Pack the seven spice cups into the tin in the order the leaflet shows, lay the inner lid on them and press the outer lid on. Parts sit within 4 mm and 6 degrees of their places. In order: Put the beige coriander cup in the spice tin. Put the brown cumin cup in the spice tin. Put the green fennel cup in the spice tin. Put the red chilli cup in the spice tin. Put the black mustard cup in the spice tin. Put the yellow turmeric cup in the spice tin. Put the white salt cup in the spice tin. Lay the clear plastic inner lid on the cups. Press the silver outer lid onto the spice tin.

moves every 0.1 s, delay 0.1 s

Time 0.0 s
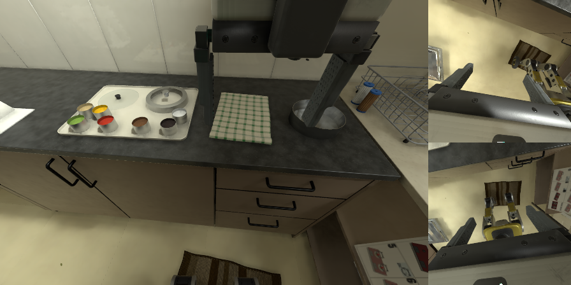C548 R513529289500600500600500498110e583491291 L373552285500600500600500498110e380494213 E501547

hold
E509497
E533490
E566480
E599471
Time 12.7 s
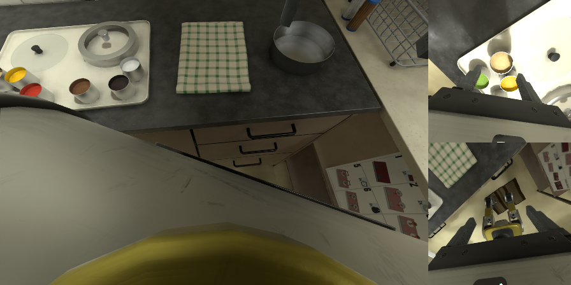C569 R531524289500600500594500466110e598485268 L339581338500600500558500582076e377510279 E520569

L494511504
L493513505
L493516505
L494517505
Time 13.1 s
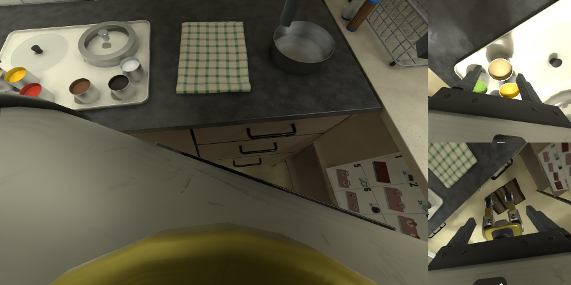C569 R531524289500600500594500466110e598485268 L337586340500600500558500582076e377514282 E520569

L496518503
L498517501
L499514500
L500510500
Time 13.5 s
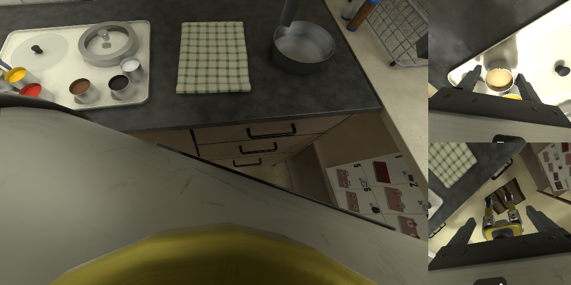C569 R531524289500600500594500466110e598485268 L335594341500600500558500582076e379520286 E520569

L500505500500499501500
hold
hold
hold
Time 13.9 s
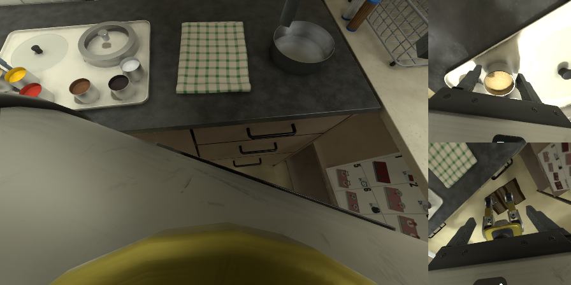C569 R531524289500600500594500466110e598485268 L335596341499600500557500582076e379521287 E520569

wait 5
L502497499500500500497
L504495498500501499494
L504494497
L504494498
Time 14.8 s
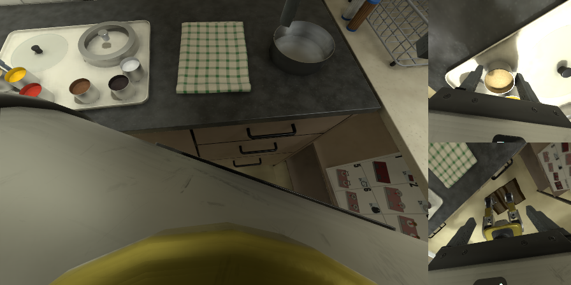C569 R531524289500600500594500466110e598485268 L336594341500600500558500582070e378519286 E520569

L504493498
L505494498
L503496498
L501499499500500500497
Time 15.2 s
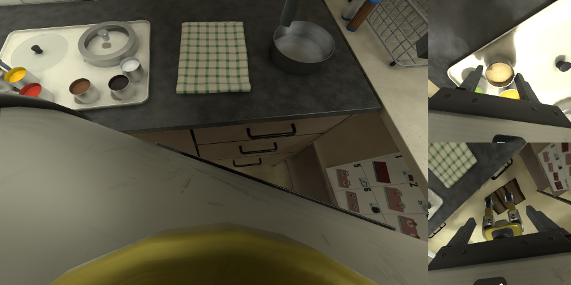C569 R531524289500600500594500466110e598485268 L338592340500600500558500582070e378516283 E520569

L500500500
hold
hold
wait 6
L500500500500500500497
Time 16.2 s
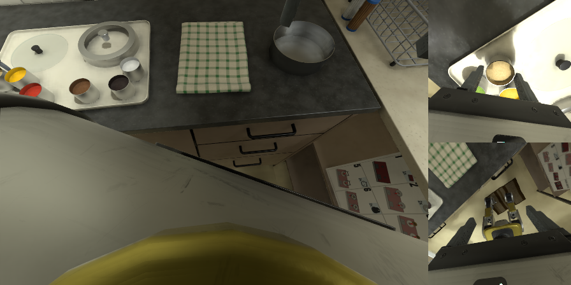C569 R531524289500600500594500466110e598485268 L338591340500600500558500582067e378515283 E520569

L500500500500500500497
L500500500500500500497
hold
L500500500500500500497
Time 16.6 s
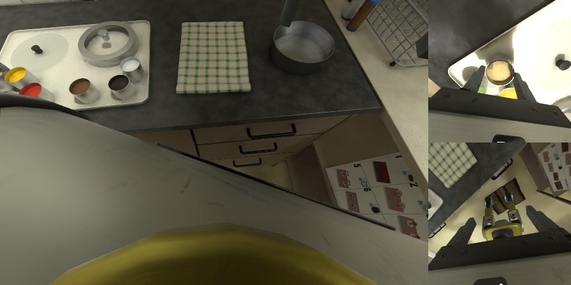C569 R531524289500600500594500466110e598485268 L338591340500600500558500582061e378515283 E520569

hold
L500500500500500500497
hold
L500500500500500500497
L500500500500500500497
L500500500500500500497
L500500500500500500497
L500500500500500500497
L500500500500500500497
L500500500500500500497
L500500500500500500497
L500500500500500500497
L500500500500500500497
L500497500500500500497
L500488500500500500497
L500478500500500500497
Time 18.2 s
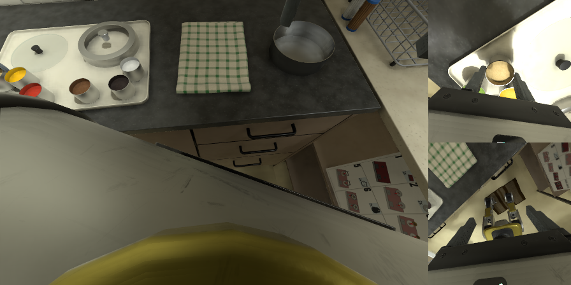C569 R531524289500600500594500466110e598485268 L338591340500600500558500582058e377515283 E520569

L501469501
L505466502500501500500
L513468504500503500500
L524475506500506500500
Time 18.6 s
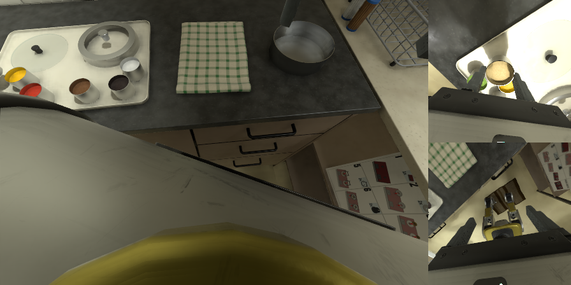C569 R531524289500600500594500466110e598485268 L339579340500600500558500581058e377511280 E520569

L534484509500510500500
L541492511500513499500
L545496512500514499500
L546497513500514499500
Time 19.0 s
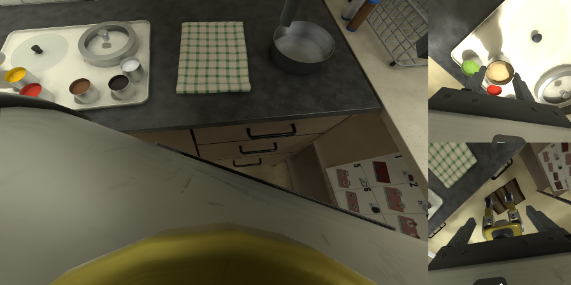C569 R531524289500600500594500466110e598485268 L352572344500600500569500572058e377506277 E520569

L547497513500514500500
L548497513500514500500
L547497513500514500500
L547497513500514499500
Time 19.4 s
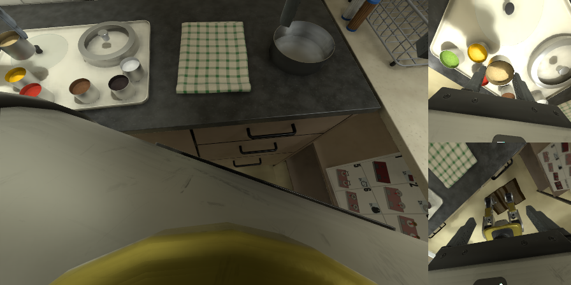C569 R531524289500600500594500466110e598485268 L373570349500600500583500556058e377506278 E520569

L547497513500514499500
L547496513500514500500
L547496514500514500500
L546497514500514499500
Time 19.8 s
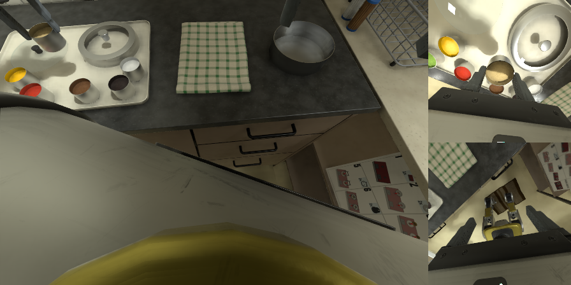C569 R531524289500600500594500466110e598485268 L395569356500600500593500536058e379517287 E520569

L546497513500514499500
L547497512500514500500
L547496513500514500500
L546496513500514500500e525520532
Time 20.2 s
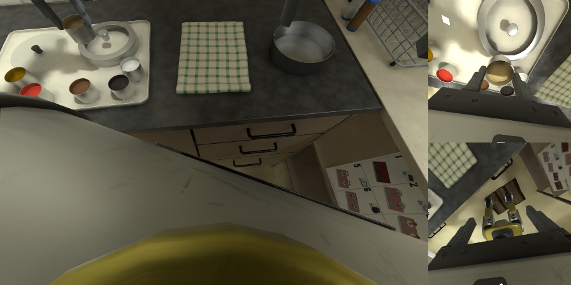C569 R531523289500600500594500466110e598485268 L413567360500600500598500518058e384529296 E520569

L542497512500512500500e522510526
L536497510500510500500e519502522
L529498507500509500500e514498516
L520499505500506500500e510498511
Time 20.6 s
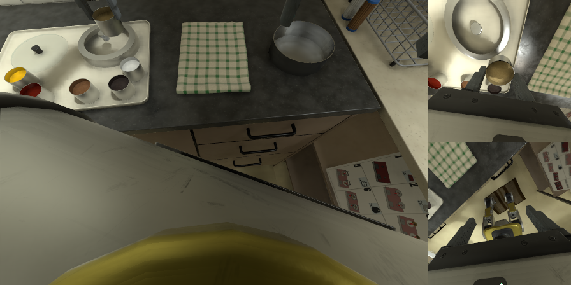C569 R531524289500600500594500466110e598485268 L431566365500600499600500500058e394534308 E520569

L510500503e504499504
L502500501500501499500
hold
hold
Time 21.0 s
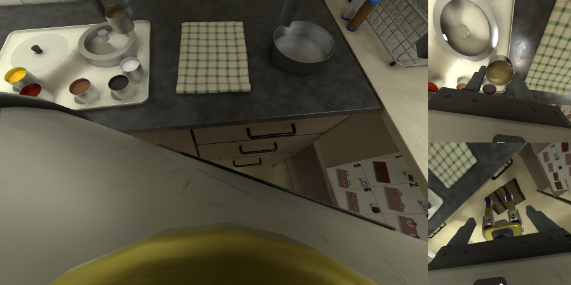C569 R531524289500600500594500466110e598485268 L436566367500600500600500494058e396534311 E520569

hold
hold
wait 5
B500500497
B500500489
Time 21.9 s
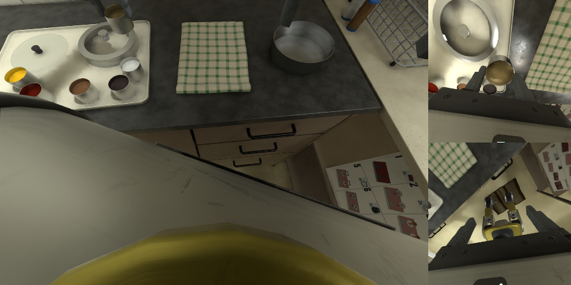C569 R531524289500600500594500466110e598485268 L436566367501600500600499494058e396533311 E520569

B500500478
L502499500 B500500466
B500500456
R501500500 B500500448
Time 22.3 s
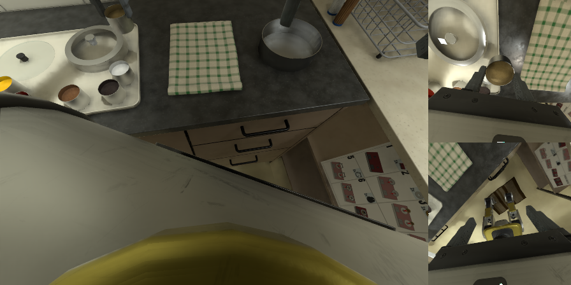C569 R531524289500600500594500466110e597485269 L436566367501600499600499494058e395534310 E520569

L501500500 B500500440
B500500433
B500500428
B500500424
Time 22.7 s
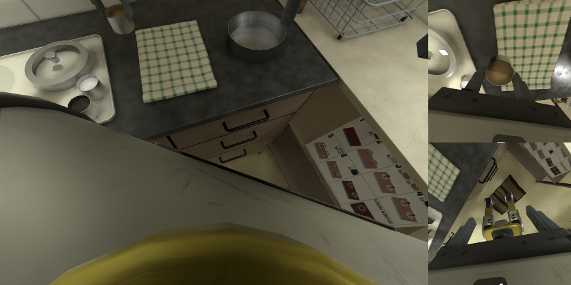C569 R531524289500600500594500466110e597485270 L437566367500600499600499494058e394534309 E520569

R500500499 B500500421
B500500419
B500500420
B500500422
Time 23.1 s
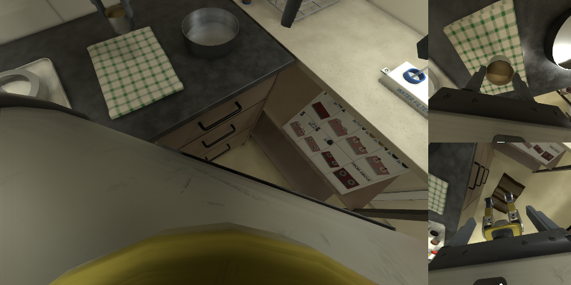C569 R531524288500600500594500466110e597485271 L436566367500600499600500494058e394534308 E520569

L500500500501500500500 B500500426
B500500430
B500500436
B500500444
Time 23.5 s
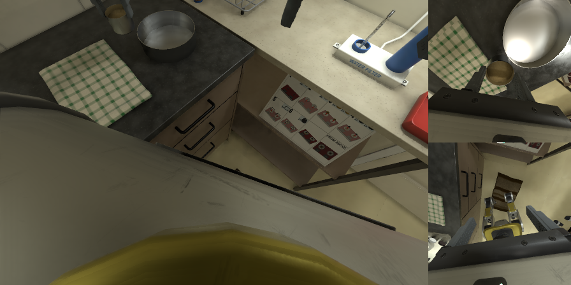C569 R531524288500600500594500466110e597485270 L437566367500600500600500494058e394534309 E520569

B500500452
L499499500 B500500461
B500500472
L499500500 B500500483
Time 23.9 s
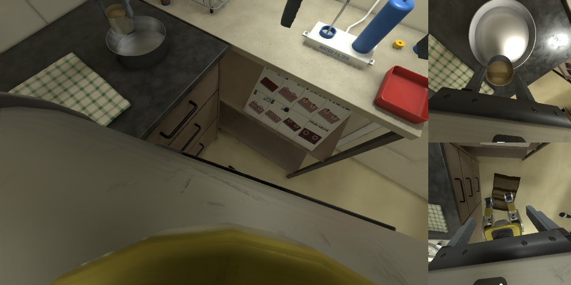C569 R531524288500600500594500466110e598485269 L436566367500600500600500494058e395534310 E520569

R499500501 L498500499 B500500493
hold
hold
hold
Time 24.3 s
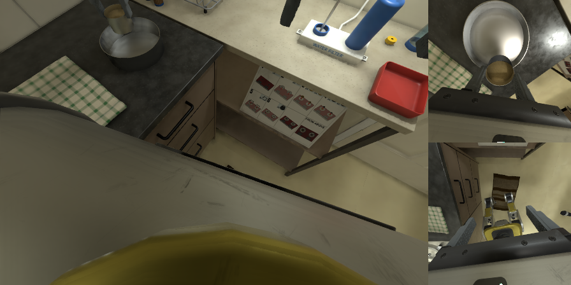C569 R531524289500600500594500466110e598485268 L436566367500600500600500494058e396533311 E520569

hold
E509491
E532468
E562437
E585414
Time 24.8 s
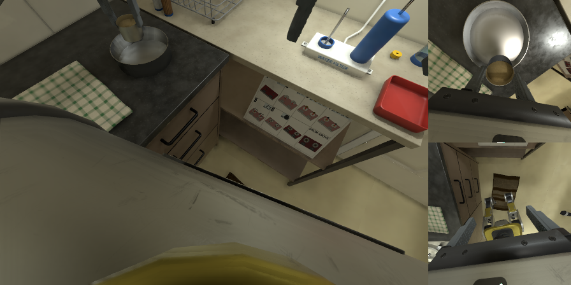C565 R534524285500600500591500459110e600486260 L445567369500600500599500487058e401534316 E524565

E589411
E570431
hold
hold
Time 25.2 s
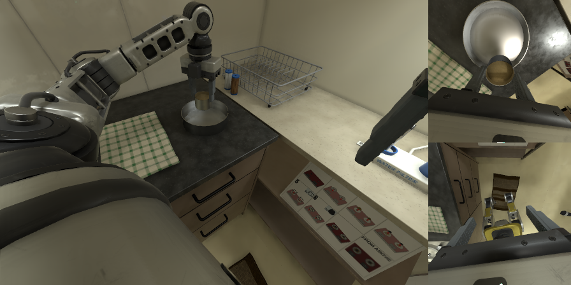C545 R549530264500600500573500431110e602492219 L492572374500600500589500455058e434540338 E544545

hold
hold
hold
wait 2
L502502506
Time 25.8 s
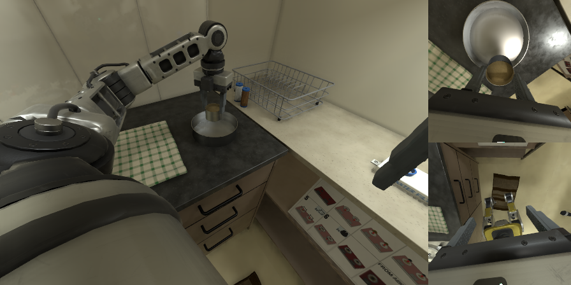C543 R550531262500600500570500429110e602493214 L498573373500600500587500451058e438541340 E546543

L504505513
L506508519
L508509523
L510510528
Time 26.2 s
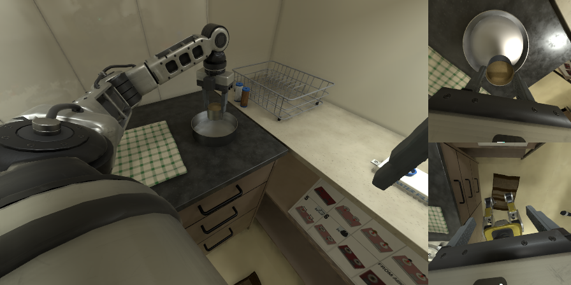C543 R550531262500600500570500429110e602493214 L500576381500600499587499451058e443542342 E546543

L511511530
L511512529
L509511526
L507508521
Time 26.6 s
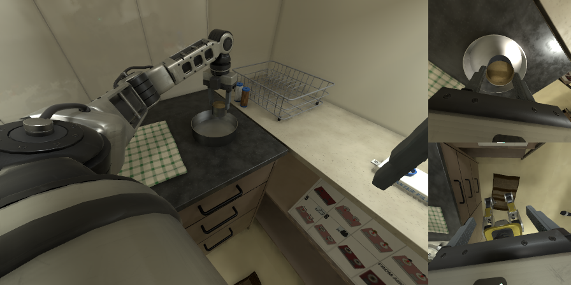C543 R550531262500600500570500429110e602493214 L504581392500600499587499451058e452543343 E546543

L505506516
L503503509
hold
hold
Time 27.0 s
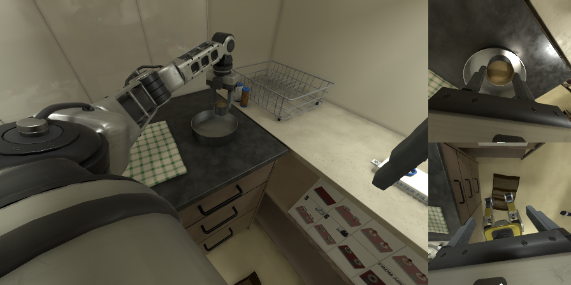C543 R550531262500600500570500429110e602493214 L506583397500600500587500451058e459542344 E546543

hold
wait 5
L500502502500499501500
L501505503
L501508504
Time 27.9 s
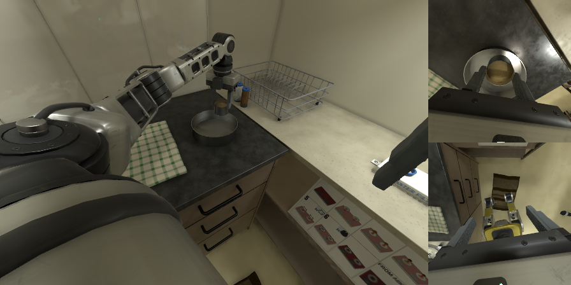C543 R550531262500600500570500429110e602493214 L506584398500600500588500452058e460542344 E546543

L501510504
L501512502
L500513501
L500514500
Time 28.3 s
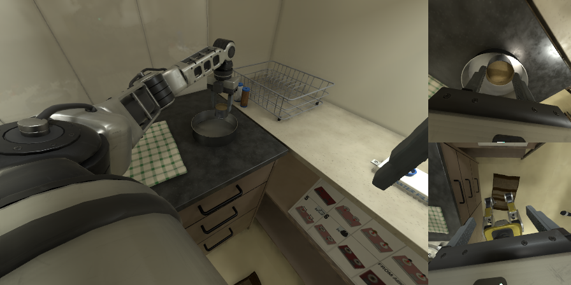C543 R550531262500600500570500429110e602493214 L506588399499600500588500452058e461543344 E546543

L500514500
L500515500
L500514500
L500513500
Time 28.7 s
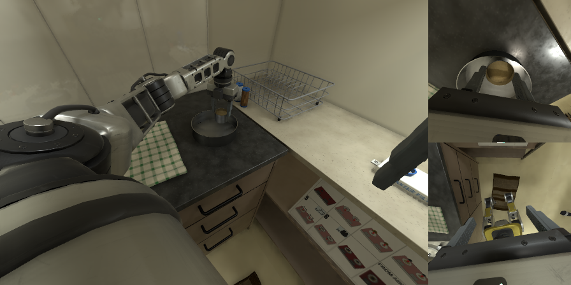C543 R550531262500600500570500429110e602493214 L506595399500600500588500452058e461547343 E546543

L500511500
L500509500
L500507500
L500504500
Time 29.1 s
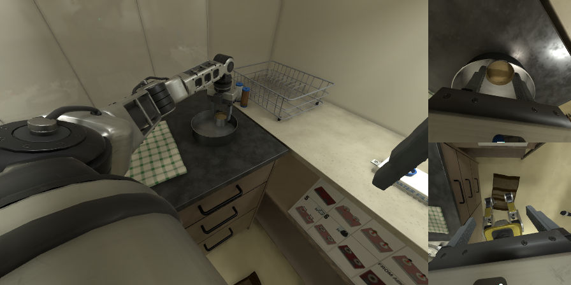C543 R550531262500600500570500429110e602493214 L506599399500600500588500452058e461548343 E546543

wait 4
L500502500500500500497
L500502500500500500497
L500502500500500500497
hold
L500503500500500500497
L500503500500500500497
L500504500
hold
L500505500
L500506500
hold
hold
L499506500499500501500
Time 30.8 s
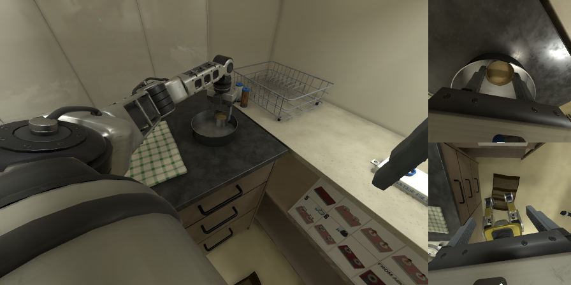C543 R550531262500600500570500429110e602493215 L506599399500600501588500452058e461548343 E546543

hold
hold
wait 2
L500506500500500500497
L500506500500500500497
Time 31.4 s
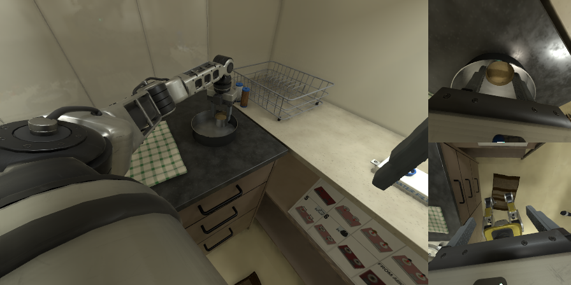C543 R550531262500600500570500429110e602493215 L506599399500600500588500452058e461548343 E546543

hold
L499506500499500501514
L499506500499500501508
hold
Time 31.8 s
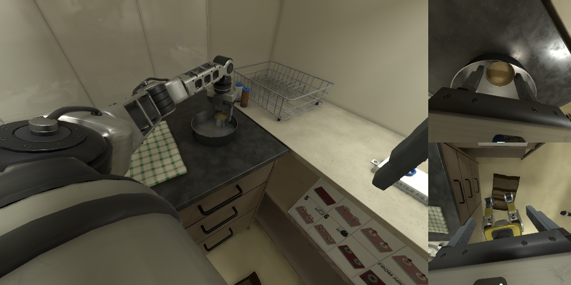C543 R550531262500600500570500429110e602493214 L506601399500600500588500452072e461548343 E546543

hold
hold
hold
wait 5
L500490500
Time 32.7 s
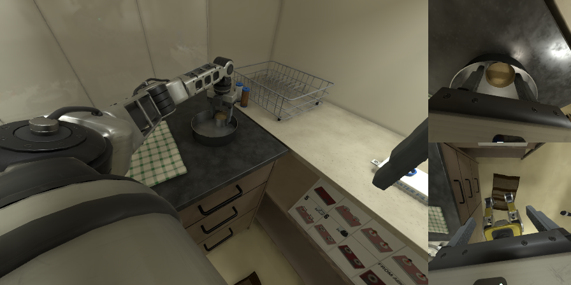C543 R550531262500600500570500429110e602493214 L506601399500600500588500452066e461549343 E546543

L500480500
L499471499
L495469496500499500500
L485476488500493500500e474493500
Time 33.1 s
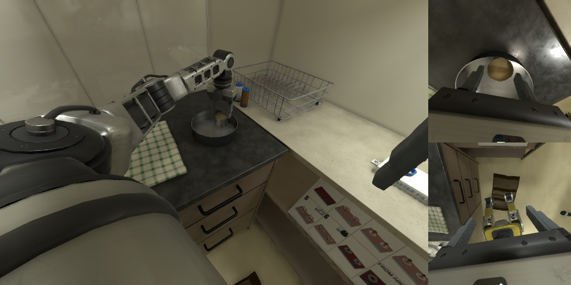C543 R550531262500600500570500429110e602493214 L506594399499600500588500452066e461546343 E546543

L474487479500487500500
L466495473500484500500
L464497471499484500503
L464498470499484500500
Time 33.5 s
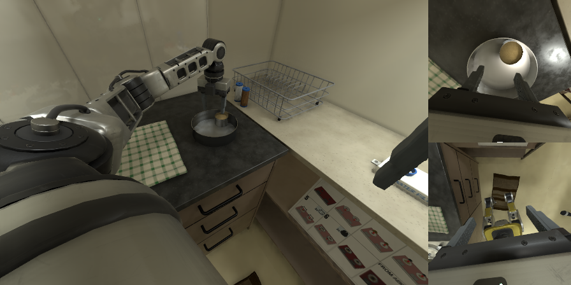C543 R550531262500600500570500429110e602493214 L494586390500600501595501469067e440544340 E546543

L464499470499483500500
L464499470499483500500
L464499471499483500500
L464498471500483500500
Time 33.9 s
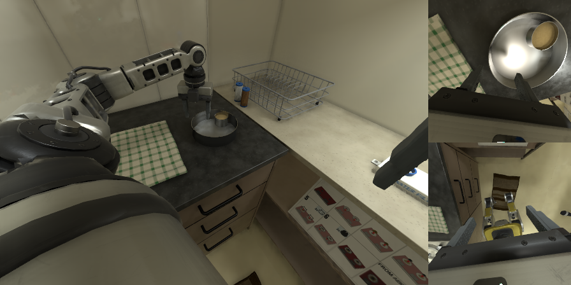C543 R550531262500600500570500429110e602493214 L481585378499600500599501490069e425539334 E546543

L464498470500483499500
L463498470499483499500
L463498471499483500503e475456467
L464498471499483500500
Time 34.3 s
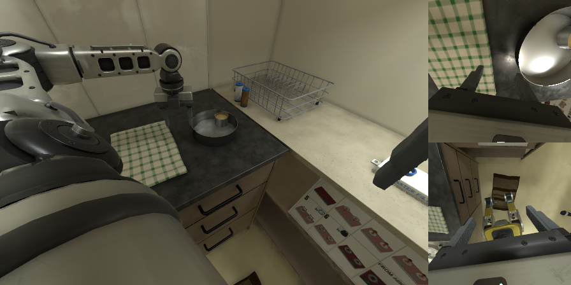C543 R550531262500600500570500429110e602493214 L465584366500600501599500515069e409520322 E546543

L464498471499484499500
L466498473500485500500
L471498476500487500500
L477498481499489500500
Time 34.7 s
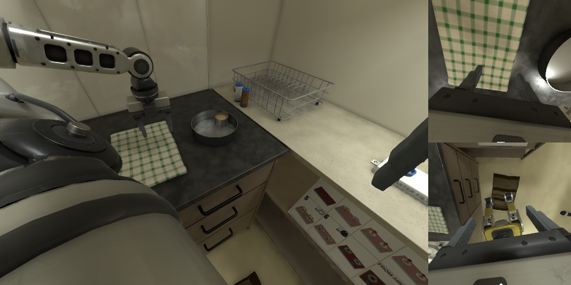C543 R550531262500600500570500429110e602493214 L450584354500600501592500538072e401505307 E546543

L482499486499492500500
L490500493500496500500
L496500498
hold
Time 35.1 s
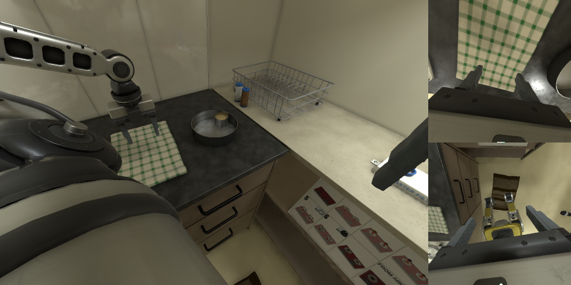C543 R550531262500600500570500429110e602493214 L443583347500600500587500549072e399499298 E546543

hold
B500500501
B500500506
B500500516
B500500528
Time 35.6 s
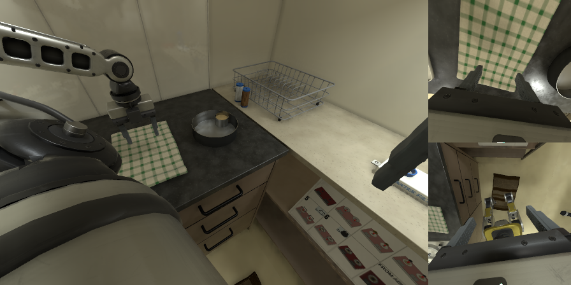C543 R550531262500600500570500429110e602493214 L442583347500600500587500549072e399499298 E546543

L499500500 B500500539
B500500549
B500500558
R499500501 L499500500500499500500 B500500566
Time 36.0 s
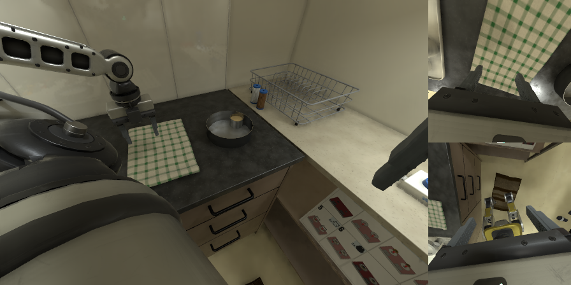C543 R550531262500600500570500429110e602493217 L442583347500600500587500549072e397499295 E546543

B500500571
B500500576
B500500578
L500500499 B500500579
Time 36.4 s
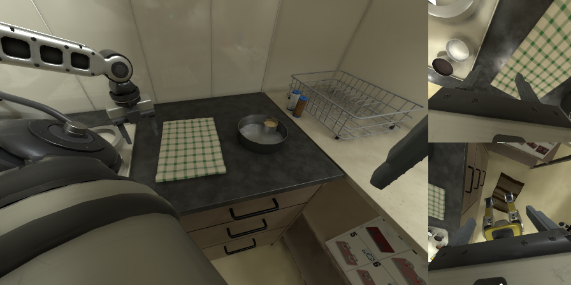C543 R550531262500600500570500429110e601493215 L442583347500600500587500550072e399499297 E546543

B500500578
B500500576
B500500571
B500500565
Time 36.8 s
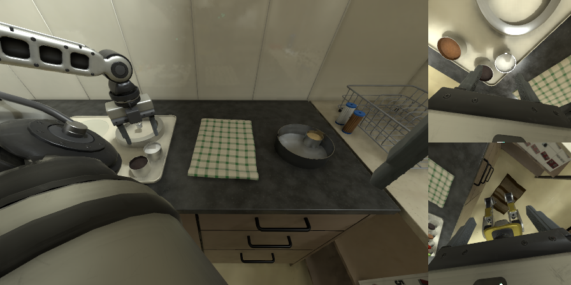C543 R550531262500600500570500429110e601493215 L442583347500600500587500550072e399499297 E546543

B500500557
B500500549
L501500501 B500500538
B500500527
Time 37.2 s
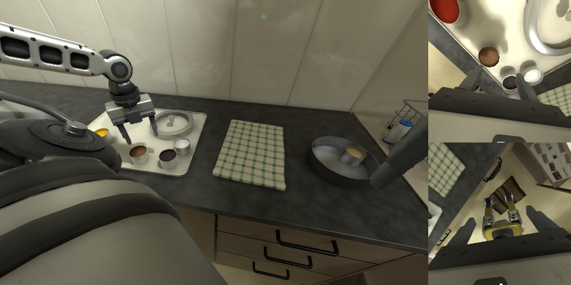C543 R550531262500600500570500429110e601493215 L442583347500600500587500550072e399499297 E546543

R501500499 B500500516
L501500500
hold
hold
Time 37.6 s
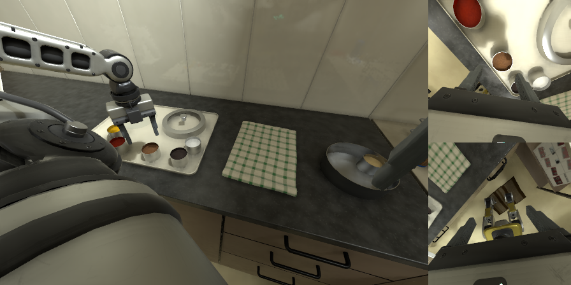C543 R550531262500600500570500429110e602493214 L442583347500600500587500550072e399499298 E546543

L500500500500501500500
hold
hold
hold
